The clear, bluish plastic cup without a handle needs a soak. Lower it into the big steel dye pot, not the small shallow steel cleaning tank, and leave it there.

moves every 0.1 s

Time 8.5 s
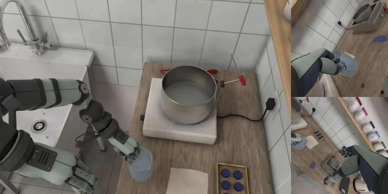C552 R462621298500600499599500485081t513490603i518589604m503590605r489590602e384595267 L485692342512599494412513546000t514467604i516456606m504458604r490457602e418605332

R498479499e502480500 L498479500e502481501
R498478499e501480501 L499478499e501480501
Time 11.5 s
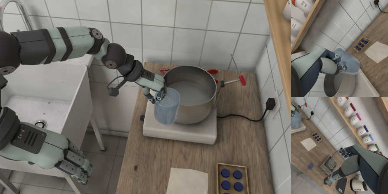C552 R462607298500600499599500485081t513490603i518589604m503590605r489590602e385578265 L508662378514599498401514509000t515469605i521458605m504458604r489455602e422591350

L516494524501492499500
L515496523501492500500t496476489i495513494
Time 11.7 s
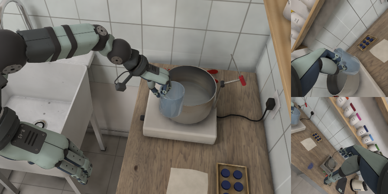C552 R462607298500600499599500485081t513490603i518589604m503590605r489590602e385578265 L511662383514599500401514503000t515469605i521458605m504458604r489455602e424593353

L515497523500493499500
L516499524500493499500
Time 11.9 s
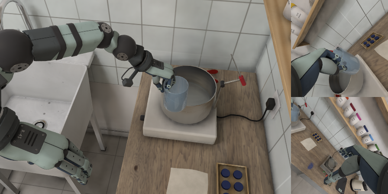C552 R462607298500600499599500485081t513490603i518589604m503590605r489590602e385578265 L515662389514599500401514498000t514470605i522459605m504459604r489455602e426595356

L515498523500493499500
L514498520500493499500
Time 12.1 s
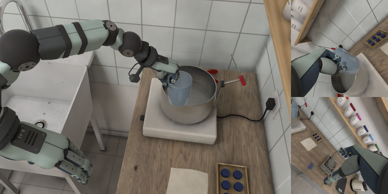C552 R462607298500600499599500485081t513490603i518589604m503590605r489590602e385578265 L519662394515599501401515493000t514470605i522459605m504459604r489455602e428598360

L513498519500493499500
L512498519500494499500m500501500r501506497
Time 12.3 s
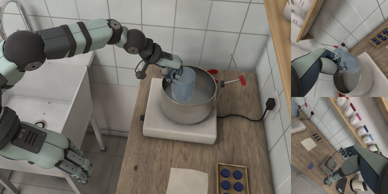C552 R462607298500600499599500485081t513490603i518589604m503590605r489590602e385578265 L522662398515599501402515488000t514470605i522459605m504459604r489455602e429601363

L510498519501494500500
L510499518501494500500i495513493
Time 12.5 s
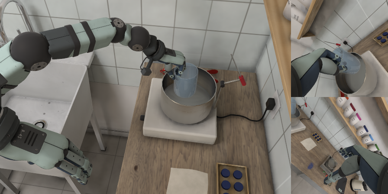C552 R462607298500600499599500485081t513490603i518589604m503590605r489590602e385578265 L524661402514599502402514484000t514470605i522459605m504459604r490455602e430605367

L509499517500495499500
L508499515500496499500
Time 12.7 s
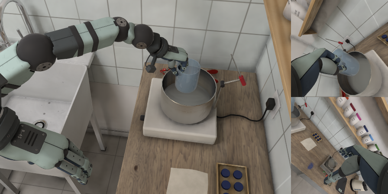C552 R462607298500600499599500485081t513490603i518589604m503590605r489590602e385578265 L526662405514599503403515481000t513468605i517458605m504458604r490455602e431608370

L508499512500496499500i499511495r501505498
L507498511500496499500
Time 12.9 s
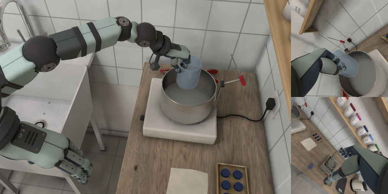C552 R462607298500600499599500485081t513490603i518589604m503590605r489590602e385578265 L529662409515599503404515477000t512467604i514456605m504458605r490456602e432612373

L503498508
Lm500504498r500503499
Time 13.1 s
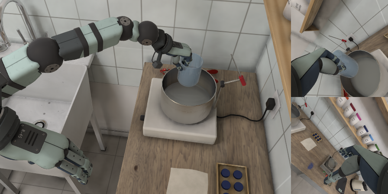C552 R462607298500600499599500485081t513490603i518589604m503590605r489590602e385578265 L530662411515599503404515476000t512467604i514456605m504457605r490456602e433616376

hold
hold
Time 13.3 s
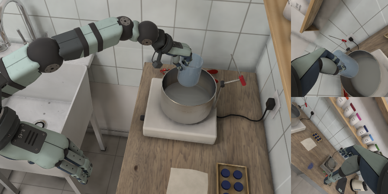C552 R462607298500600499599500485081t513490603i518589604m503590605r489590602e385578265 L530662411515599503404515476000t512467604i514456605m504458605r490456602e433616376

hold
hold
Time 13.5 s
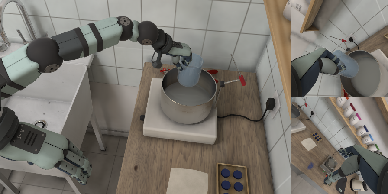C552 R462607297500600499599500485081t513490603i518589604m503590605r489590602e385578265 L530662411515599503404515476000t512467604i514456605m504458605r490456602e433616376

L497499497
L496499497
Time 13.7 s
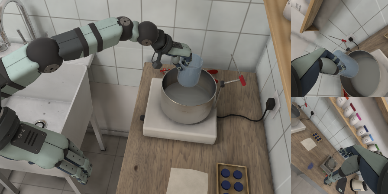C552 R462607298500600499599500485081t513490603i518589604m503590605r489590602e385578265 L530662411515599503404515476000t512467604i514456605m504458605r490456602e433616376

hold
hold
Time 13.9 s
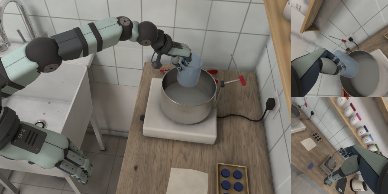C552 R462607298500600499599500485081t513490603i518589604m503590605r489590602e385578265 L529662411515599503404515476000t512467604i514456605m504458605r490456602e433615375

hold
L497501498
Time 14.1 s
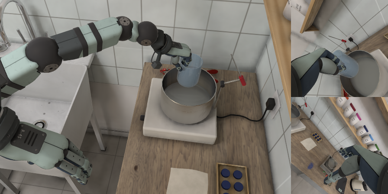C552 R462607298500600499599500485081t513490603i518589604m503590605r489590602e385578265 L529662410515599503404515476000t512467604i514456605m504458605r490456602e433615375

L497505498t498479490i503514494
L497509499
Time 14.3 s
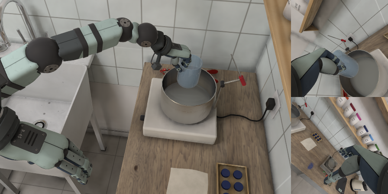C552 R462607298500600499599500485081t513490603i518589604m503590605r489590602e385578265 L529664410515599503404515476000t512467604i514456605m504458605r490456602e433615375

L497512499
L497515499
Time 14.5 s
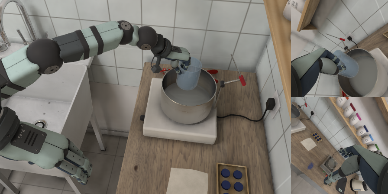C552 R462607298500600499599500485081t513490603i518589604m503590605r489590602e385578265 L529667411515599503404515476000t512467604i514456605m504458605r490456602e433616375

L498517499
L497519499
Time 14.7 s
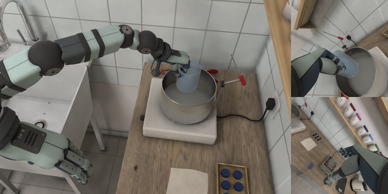C552 R462607298500600499599500485081t513490603i518589604m503590605r489590602e385578265 L529670411515599503404515476000t512467604i514456605m504458605r490456602e434617374

L497520500
L498520499
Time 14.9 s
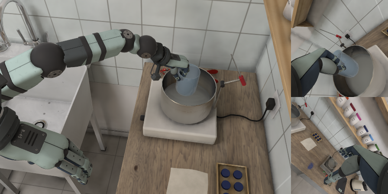C552 R462607298500600499599500485081t513490603i518589604m503590605r489590602e385578265 L529675411515599503404515476000t512467604i514456605m504458605r490456602e434619374

L498520499
L498520499
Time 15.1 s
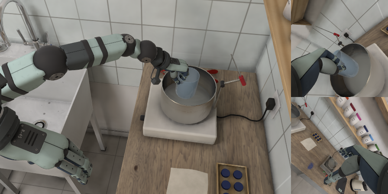C552 R462607298500600499599500485081t513490603i518589604m503590605r489590602e385578265 L529679411515599503404515476000t512467604i514456605m504458605r490456602e435621374

L498519498
L498517497
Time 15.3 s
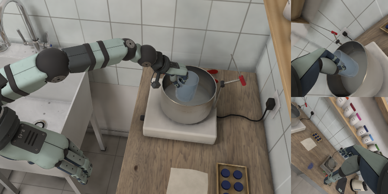C552 R462607298500600499599500485081t513490603i518589604m503590605r489590602e385578265 L529684411515599503404515476000t512467604i514456605m504458605r490456602e436623374

L498516496i502515493m500505497r500502499
L498514497
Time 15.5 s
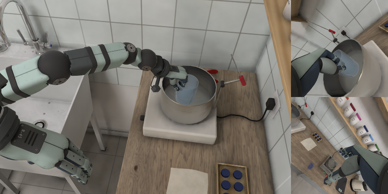C552 R462607298500600499599500485081t513490603i518589604m503590605r489590602e385578265 L529689410515599503404515476000t513467604i517456606m504458604r490455602e436625374

L499512498
L499511499i498511495r501505498
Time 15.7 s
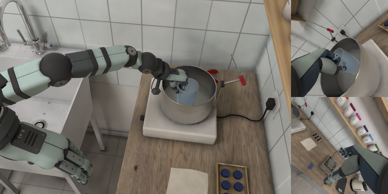C552 R462607298500600499599500485081t513490603i518589604m503590605r489590602e385578265 L530692410515599503404515476000t513469605i520458605m504458604r489454603e437627374

L498510499t497476489i497509496m500503498
L498507499
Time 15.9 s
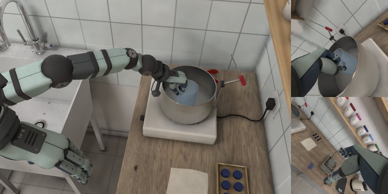C552 R462607298500600499599500485081t513490603i518589604m503590605r489590602e385578265 L530694410515599503404515476000t513468605i519457605m504458604r490454603e437629374

L497505499
L497504499i498512495
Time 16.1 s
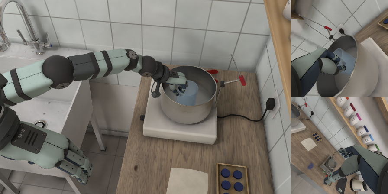C552 R462607298500600499599500485081t513490603i518589604m503590605r489590602e385578265 L530695411515599503404515476000t513467604i518456606m503457604r490454603e437630374

L497503499
L497503499
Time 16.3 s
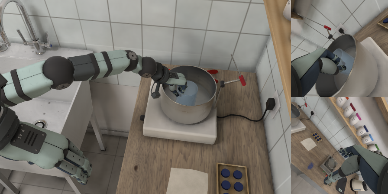C552 R462607298500600499599500485081t513490603i518589604m503590605r489590602e385578265 L529696411515599503404515476000t512467604i517456606m503457604r490454603e437631375

L498502499
L498502498
